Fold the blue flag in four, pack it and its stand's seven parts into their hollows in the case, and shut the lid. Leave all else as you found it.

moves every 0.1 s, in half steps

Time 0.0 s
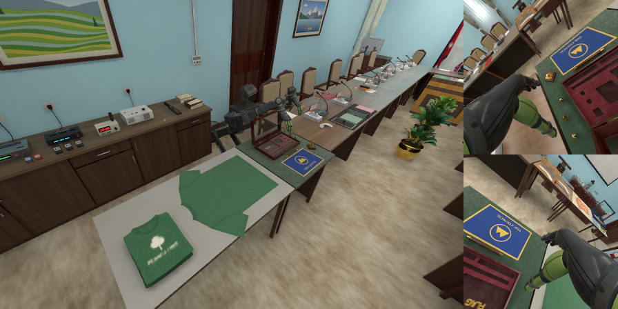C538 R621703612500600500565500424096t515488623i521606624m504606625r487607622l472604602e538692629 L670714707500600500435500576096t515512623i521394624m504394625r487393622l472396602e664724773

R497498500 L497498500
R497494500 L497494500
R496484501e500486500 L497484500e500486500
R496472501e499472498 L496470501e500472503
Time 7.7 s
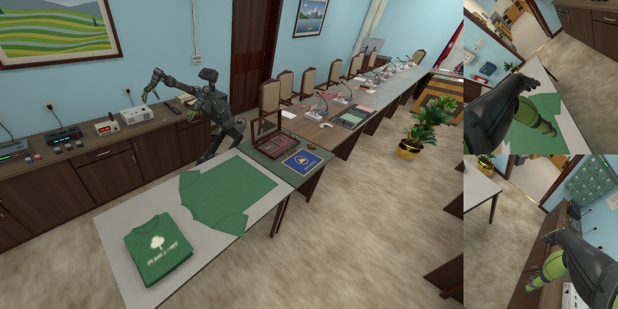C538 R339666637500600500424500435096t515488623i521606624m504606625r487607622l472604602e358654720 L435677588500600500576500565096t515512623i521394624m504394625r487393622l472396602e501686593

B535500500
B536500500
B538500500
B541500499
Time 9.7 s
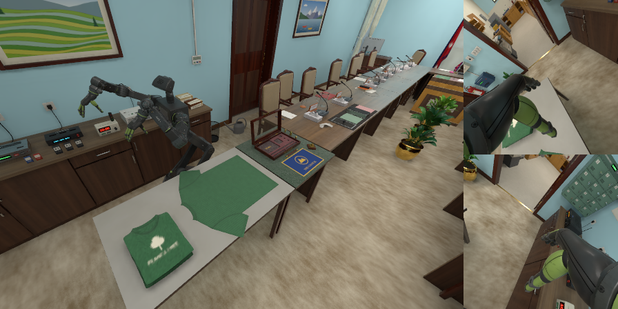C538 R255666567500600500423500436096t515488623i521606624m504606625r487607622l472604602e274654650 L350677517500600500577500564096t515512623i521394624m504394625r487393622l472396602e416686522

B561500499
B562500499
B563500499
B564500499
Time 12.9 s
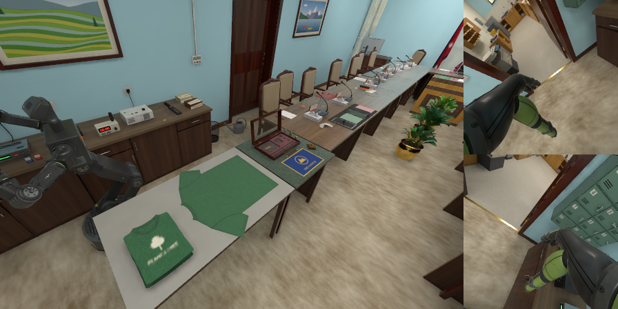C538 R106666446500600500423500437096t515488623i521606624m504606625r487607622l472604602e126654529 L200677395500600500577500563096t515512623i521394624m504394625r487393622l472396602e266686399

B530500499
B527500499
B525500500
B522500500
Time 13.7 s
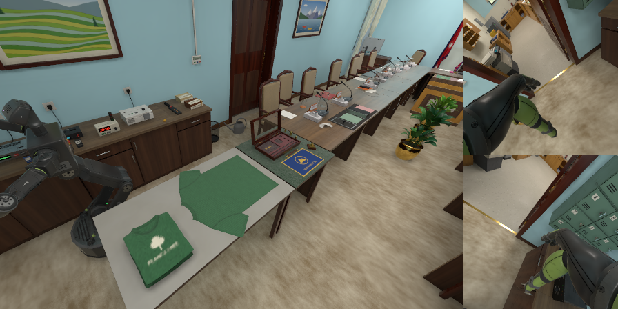C538 R090666434500600500422500437096t515488623i521606624m504606625r487607622l472604602e110654517 L184677382500600500578500563096t515512623i521394624m504394625r487393622l472396602e250686386

B510500500
B508500500
B505500499
hold
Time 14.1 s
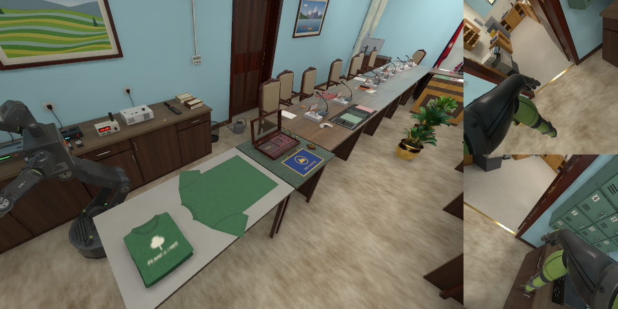C538 R087666432500600500422500437096t515488623i521606624m504606625r487607622l472604602e107654515 L181677380500600500578500563096t515512623i521394624m504394625r487393622l472396602e248686384

hold
hold
hold
hold
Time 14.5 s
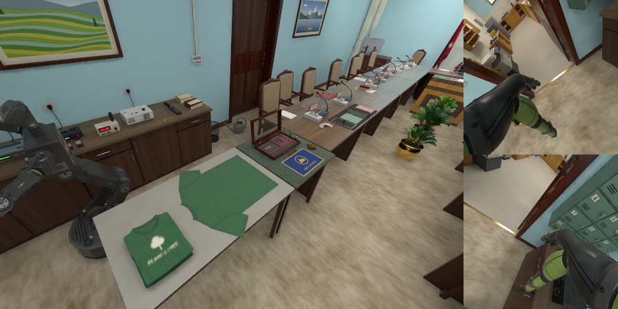C538 R087665432500600500422500437096t515488623i521606624m504606625r487607622l472604602e107654515 L181677381500600500578500563096t515512623i521394624m504394625r487393622l472396602e247686384

hold
B501500502
B504500506
B508501513
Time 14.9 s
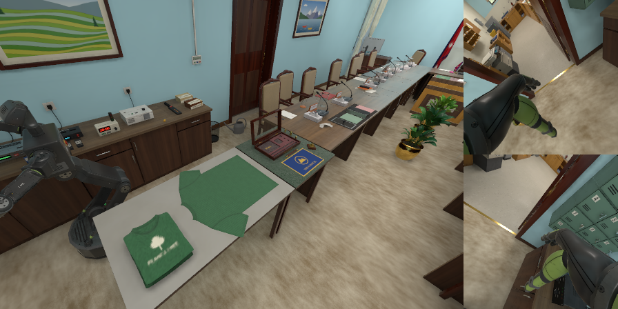C538 R088666431500600500423500436096t515488623i521606624m504606625r487607622l472604602e107654513 L182677380500600500577500564096t515512623i521394624m504394625r487393622l472396602e248686384

B512501520
B516502527
B520502532
B524502538
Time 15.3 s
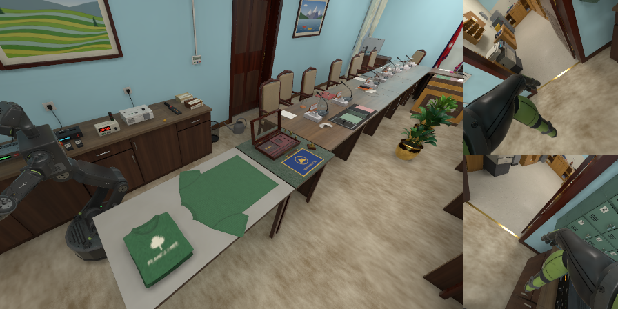C538 R089666416500600500428500431096t515488623i521606624m504606625r487607622l472604602e102654500 L187677373500600500572500569096t515512623i521394624m504394625r487393622l472396602e253686382

B527503544
B530504550
B533504555
B536504560
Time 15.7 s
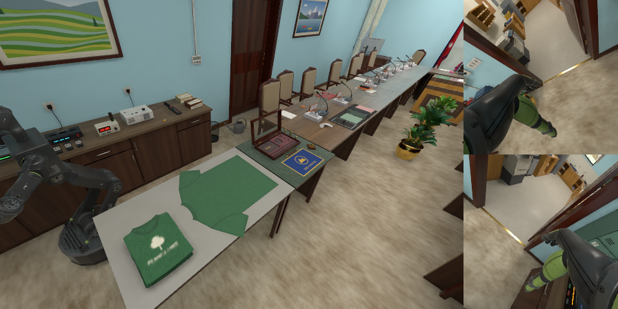C538 R096666389500600500439500421096t515488623i521606624m504606625r487607622l472604602e096654474 L199677362500600500561500579096t515512623i521394624m504394625r487393622l472396602e263686380

B538505563
B541506568
B543506571
B546506575
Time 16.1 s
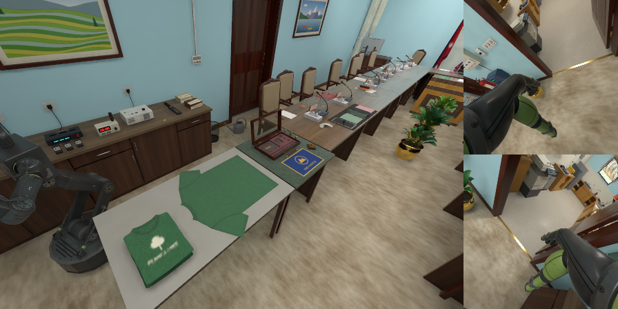C538 R112666355500600500457500410096t515488623i521606624m504606625r487607622l472604602e095654438 L218677349500600500543500590096t515512623i521394624m504394625r487393622l472396602e277686380

B547507578
B548508581
B549508582
B550507583
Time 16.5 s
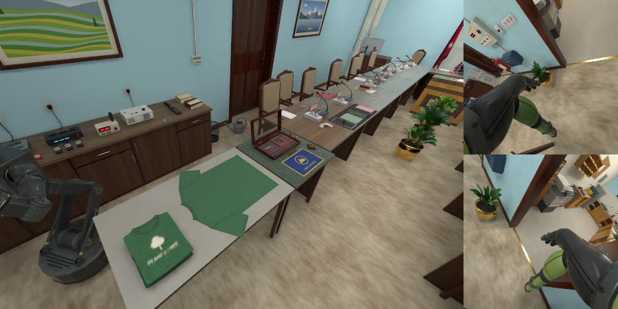C538 R139666319500600500480500402096t515488623i521606624m504606625r487607622l472604602e102654396 L244677339500600500520500598096t515512623i521394624m504394625r487393622l472396602e293686384

B550507583
B551508584
B551508584
B550507583
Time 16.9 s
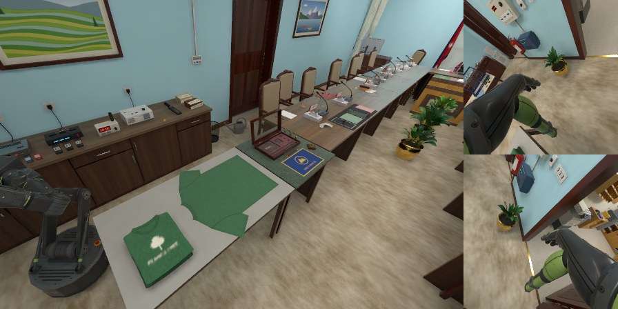C538 R176666290500600500506500400096t515488623i521606624m504606625r487607622l472604602e121654354 L273677336500600500494500600096t515512623i521394624m504394625r487393622l472396602e309686392

B548507581
B548507581
B546507576
B545506574
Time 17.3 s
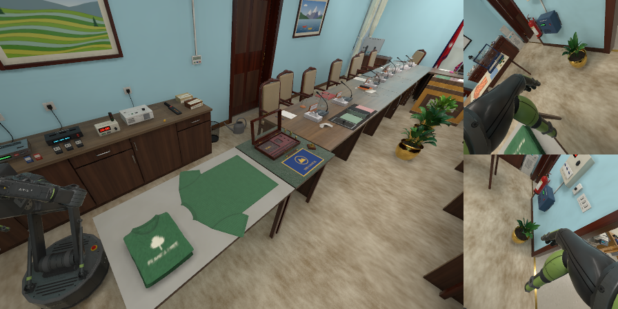C538 R217666271500600500530500404096t515488623i521606624m504606625r487607622l472604602e148654321 L300677340500600500470500596096t515512623i521394624m504394625r487393622l472396602e321686403

B543506571
B541506568
B538505562
B535504558
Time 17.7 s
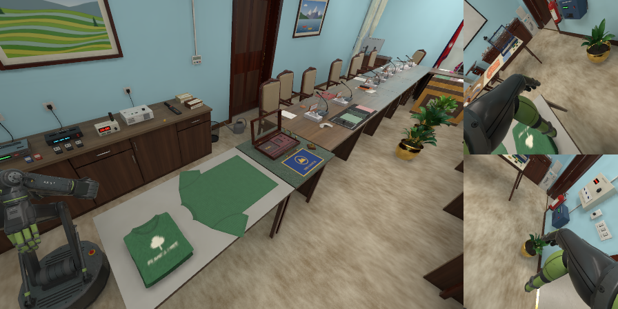C538 R256666264500600500549501413096t515488623i521606624m504606625r487607622l472604602e177654298 L322677348500600500451500587096t515512623i521394624m504394625r487393622l472396602e330686414

B532504553
B529504548
B526503543
B522502536
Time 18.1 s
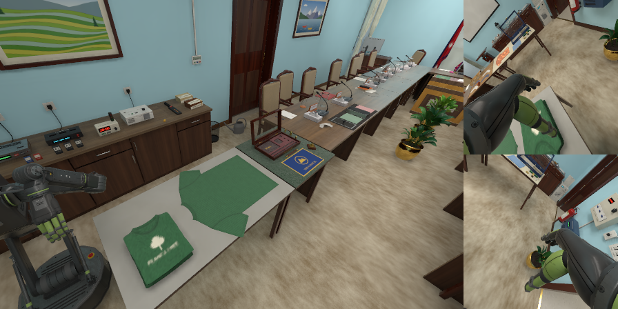C538 R283666264500600500561500421096t515488623i521606624m504606625r487607622l472604602e200654286 L336677357500600500439500579096t515512623i521394624m504394625r487393622l472396602e334686423

B519502531
B514501524
B510501518
L494496502 B507501511
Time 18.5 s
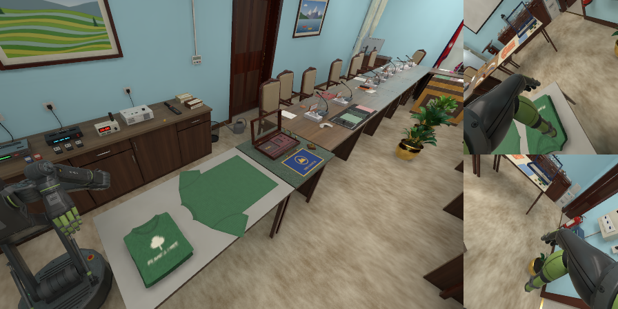C538 R297666265499600500567501426096t515488623i521606624m504606625r487607622l472604602e213654281 L343677362499600500433500574096t515512623i521394624m504394625r487393622l472396602e336686428

hold
B502500501
B505500500
B510500500
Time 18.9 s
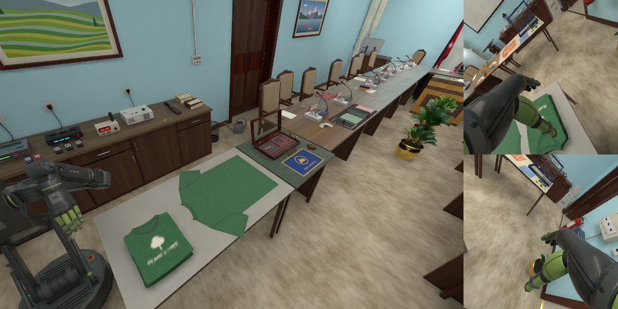C538 R299665266500600500568500427096t515488623i521606624m504606625r487607622l472604602e215654280 L344676363500600500432500573096t515512623i521394624m504394625r487393622l472396602e337686428

B514500500
B519500500
B523500500
B527500500
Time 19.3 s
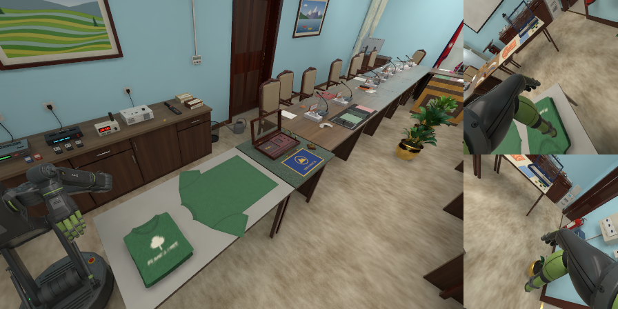C538 R305666259500600500568500426096t515488623i521606624m504606625r487607622l472604602e221654274 L350677357500600500432500573096t515512623i521394624m504394625r487393622l472396602e342686422

B530500500
B534500500
B537500500
B541500500
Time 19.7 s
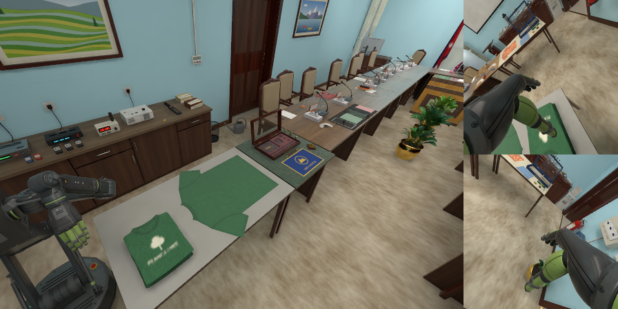C538 R315666249500600500568500427096t515488623i521606624m504606625r487607622l472604602e231654263 L360677346500600500432500573096t515512623i521394624m504394625r487393622l472396602e352686411

B544500500
B547500501
B550500501
B553500500
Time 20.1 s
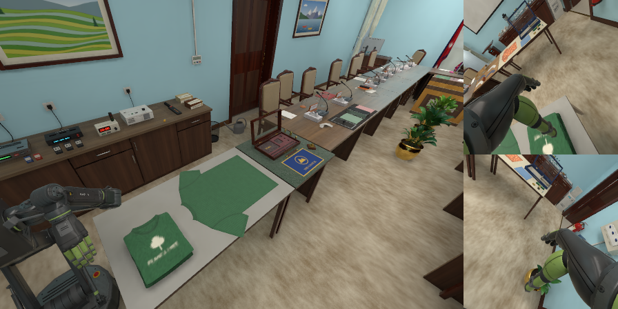C538 R329666234500600500568500427096t515488623i521606624m504606625r487607622l472604602e245654248 L374677331500600500432500573096t515512623i521394624m504394625r487393622l472396602e366686397

B554500500
B555500500
R494496502 B558500500
B560500501
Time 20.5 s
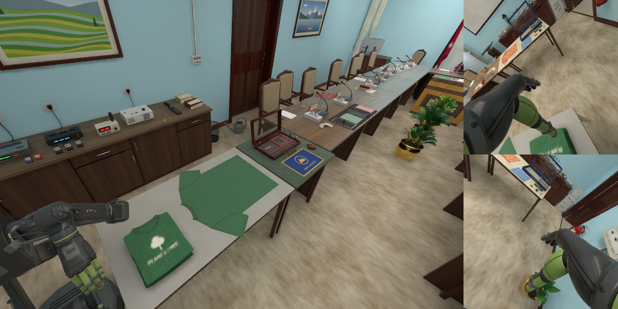C538 R345665216500600500568500427096t515488623i521606624m504606625r487607622l472604602e261654230 L390677313500600500432500573096t515512623i521394624m504394625r487393622l472396602e383686379

B560500501
B560500500
B561500500
B562500500
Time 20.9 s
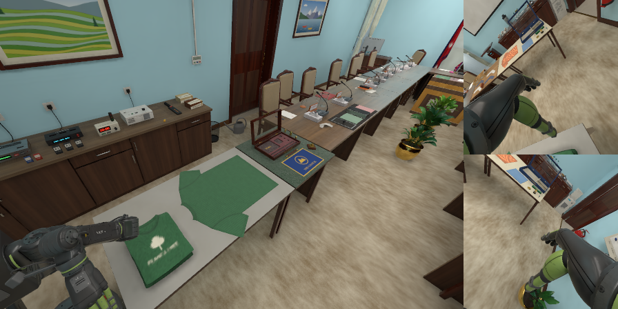C538 R364666196500600500568500427096t515488623i521606624m504606625r487607622l472604602e280654211 L409677294500600500432500573096t515512623i521394624m504394625r487393622l472396602e401686359

B561500500
B560500501
B560500501
B558500500
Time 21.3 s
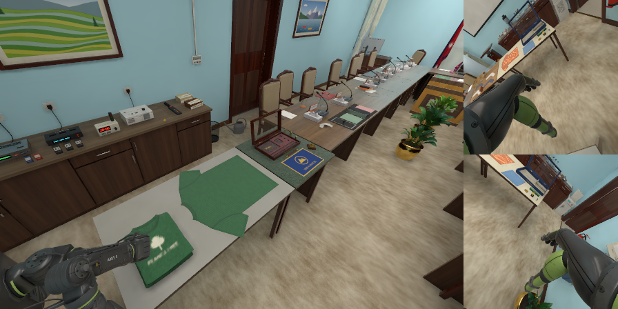C538 R382666177500600500568500427096t515488623i521606624m504606625r487607622l472604602e298654191 L427677274500600500432500573096t515512623i521394624m504394625r487393622l472396602e419686340

B557500500
B555500500
B553500500
B551500501
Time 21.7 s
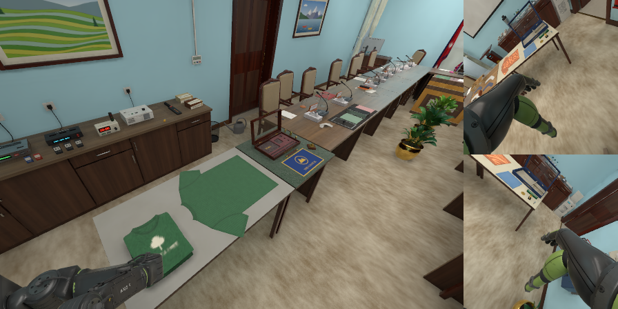C538 R399666159500600500568500427096t515488623i521606624m504606625r487607622l472604602e315654173 L444677256500600500432500573096t515512623i521394624m504394625r487393622l472396602e435686322

B549500501
B546500500
B542500500
B539500500
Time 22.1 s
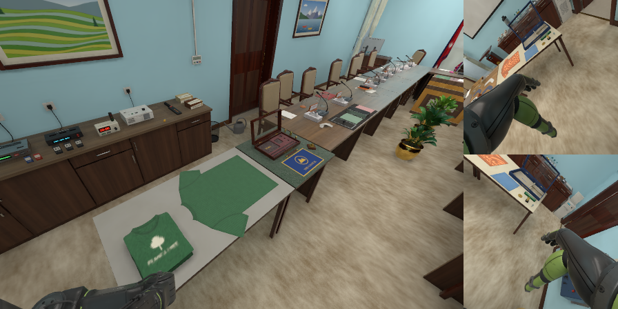C538 R413666144500600500568501427096t515488623i521606624m504606625r487607622l472604602e329654158 L458677241499600500432500573096t515512623i521394624m504394625r487393622l472396602e449686307

B536500500
B533500500
B529500500
B525500500
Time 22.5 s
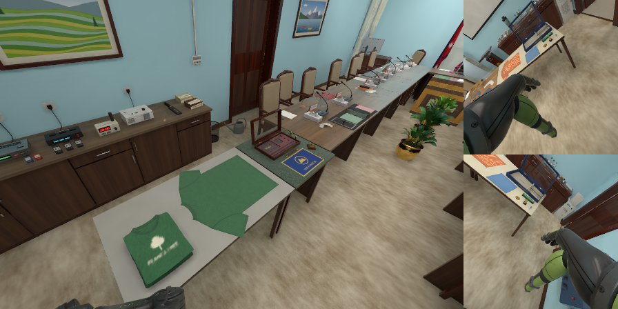C538 R423666133500600500568500427096t515488623i521606624m504606625r487607622l472604602e339654147 L468677231500600500432500573096t515512623i521394624m504394625r487393622l472396602e459686297

B521500500
B517500501
B513500501
B509500500
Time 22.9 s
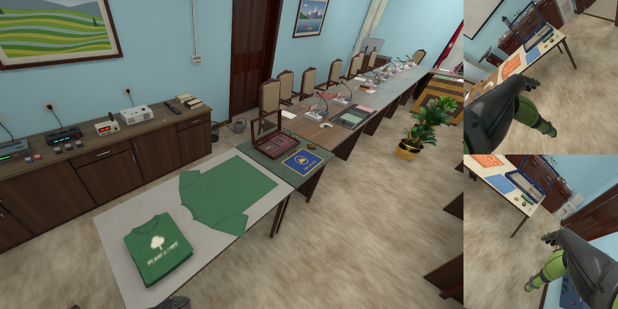C538 R429666128500600500568500427096t515488623i521606624m504606625r487607622l472604602e344654142 L473677225500600500432500573096t515512623i521394624m504394625r487393622l472396602e465686291

hold
B502500501
B504500506
B509500512
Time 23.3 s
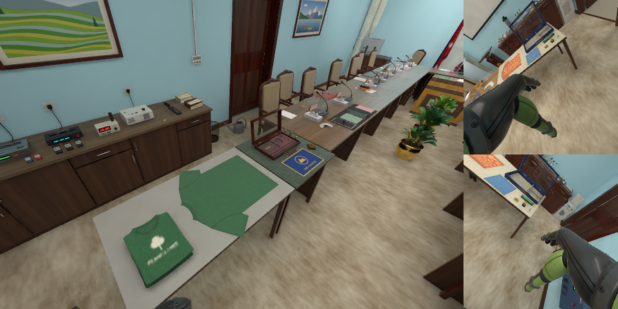C538 R430665127500600500569500428096t515488623i521606624m504606625r487607622l472604602e346654140 L474676225500600500431500572096t515512623i521394624m504394625r487393622l472396602e466686290

B514500519
B519500525
B524501530
B528501535
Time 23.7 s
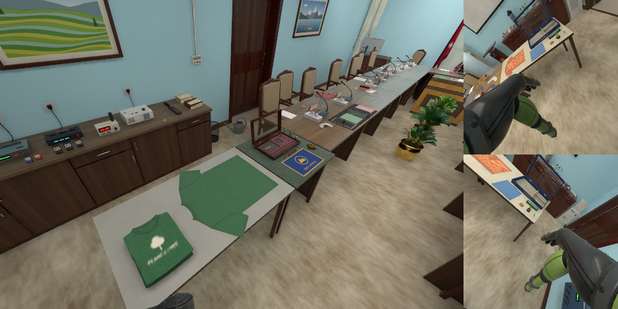C538 R444666128500600500574500433096t515488623i521606624m504606625r487607622l472604602e360654136 L481677229500600500426500567096t515512623i521394624m504394625r487393622l472396602e468686294

B531501541
B535501547
B539502551
B543503556
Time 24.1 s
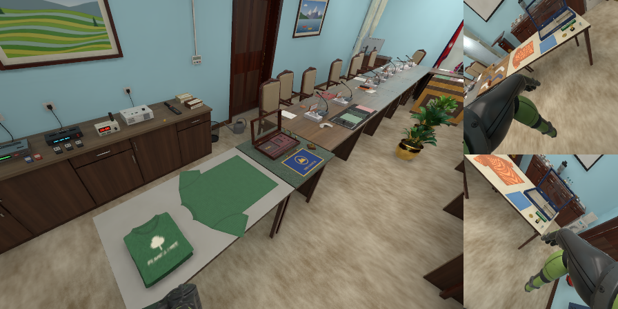C538 R470665133500600500583500444096t515488623i521606624m504606625r487607622l472604602e386654129 L493677238500600500417500556096t515512623i521394624m504394625r487393622l472396602e471686300

B547503560
B549502563
B552503568
B553504570
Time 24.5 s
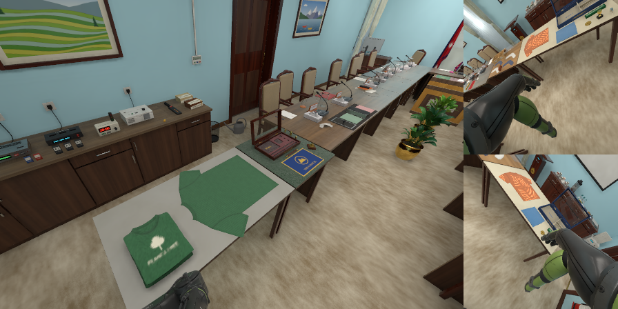C538 R506666146500600500592500461096t515488623i521606624m504606625r487607622l472604602e424654126 L508677253500600500408500539096t515512623i521394624m504394625r487393622l472396602e474686310

B555504572
B557504575
B559504577
B560504578
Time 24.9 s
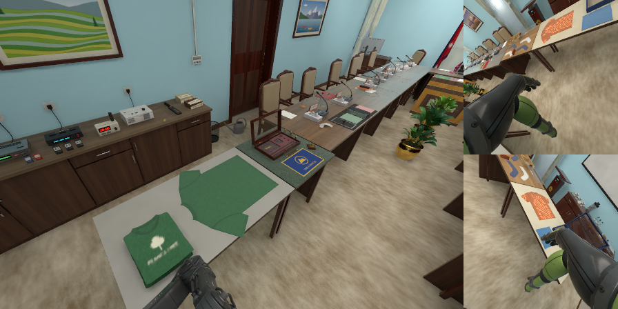C538 R543666170500600500598500482096t515488623i521606624m504606625r487607622l472604602e467654131 L520677275500600500402500517096t515512623i521394624m504394625r487393622l472396602e474686323

B561504580
B560505579
B561505579
B561504579
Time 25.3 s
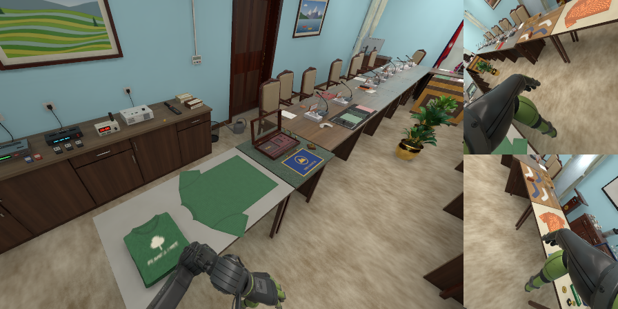C538 R576666204500600500600500507096t515488623i521606624m504606625r487607622l472604602e512654148 L528677300500600500400500493096t515512623i521394624m504394625r487393622l472396602e472686335

B559504578
B557504575
B556504574
B554504571
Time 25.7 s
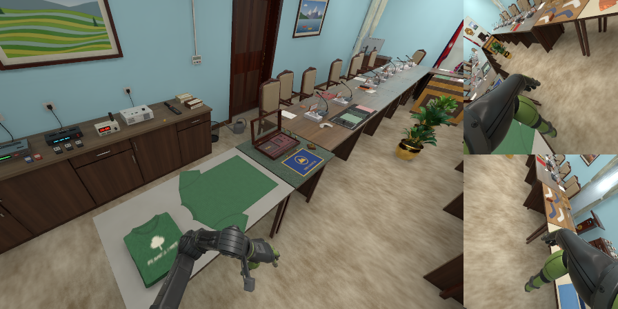C538 R599666243500600500595501530096t515488623i521606624m504606625r487607622l472604602e549654174 L530677326500600500405500470096t515512623i521394624m504394625r487393622l472396602e467686347

B552504568
B550503565
B548502562
B545502558
